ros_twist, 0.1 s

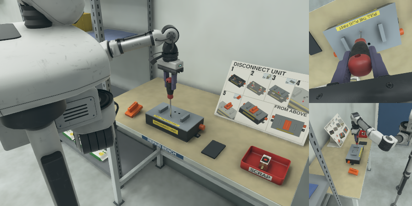R 657 191 232, 1 -1 -100, -14 99 -1, 31. Base. Camera 100 -541 649, 47 74 -48, 83 -55 -3

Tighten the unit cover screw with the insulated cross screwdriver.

twist: {linear: {x: 0.000, y: 0.005, z: 0.000}, angular: {x: 0.02, y: 0.00, z: -2.04}}
gripper: {position: 0.022}
cmd_vel: {linear: {x: 0.000, y: 0.000}, angular: {z: 0.00}}
